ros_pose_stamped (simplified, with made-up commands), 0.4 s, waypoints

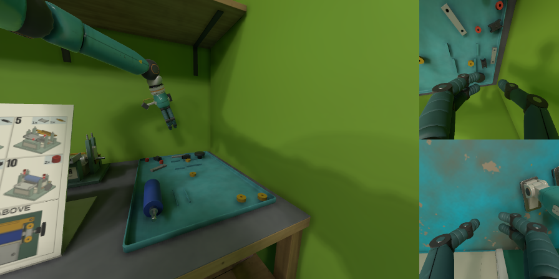R -83 -337 347, 0 0 -100, 34 94 0, 33, tips 0 -26 146, 12 24 147, -12 24 147. L 499 666 993, 40 14 -90, 30 92 27, 31, tips 0 25 146, 12 -23 147, -12 -24 147. Base. Head 46 11. Camera 170 67 1048, 68 70 -19, 72 -70 0
right_pose: {position: {x: -0.0827, y: -0.3365, z: 0.3466}, orientation: {x: 0.174, y: 0.985, z: 0.000, w: 0.000}}
right_gripper: {position: 0.0327}
right_thumb: {thumb_x: 0.0000, thumb_y: -0.0255, thumb_z: 0.1456}
right_index: {index_x: 0.0115, index_y: 0.0243, index_z: 0.1466}
right_middle: {middle_x: -0.0115, middle_y: 0.0243, middle_z: 0.1466}
left_pose: {position: {x: 0.4989, y: 0.6659, z: 0.9935}, orientation: {x: 0.176, y: 0.960, z: 0.106, w: 0.191}}
left_gripper: {position: 0.0309}
left_thumb: {thumb_x: 0.0000, thumb_y: 0.0245, thumb_z: 0.1455}
left_index: {index_x: 0.0115, index_y: -0.0233, index_z: 0.1469}
left_middle: {middle_x: -0.0115, middle_y: -0.0236, middle_z: 0.1467}
base: {forward: 0.0000, left: 0.0000, turn_left: 0.000}
head: {pan: 0.801, tilt: 0.192}

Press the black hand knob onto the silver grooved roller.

right_pose: {position: {x: -0.0829, y: -0.3364, z: 0.3467}, orientation: {x: 0.174, y: 0.985, z: -0.001, w: 0.001}}
right_gripper: {position: 0.0330}
right_thumb: {thumb_x: 0.0000, thumb_y: -0.0258, thumb_z: 0.1457}
right_index: {index_x: 0.0115, index_y: 0.0245, index_z: 0.1471}
right_middle: {middle_x: -0.0115, middle_y: 0.0245, middle_z: 0.1471}
left_pose: {position: {x: 0.5928, y: 0.6382, z: 0.9408}, orientation: {x: -0.083, y: 0.949, z: 0.068, w: 0.295}}
left_gripper: {position: 0.0312}
left_thumb: {thumb_x: 0.0000, thumb_y: 0.0251, thumb_z: 0.1454}
left_index: {index_x: 0.0115, index_y: -0.0234, index_z: 0.1468}
base: {forward: 0.0000, left: 0.0004, turn_left: -0.001}
head: {pan: 0.801, tilt: 0.191}
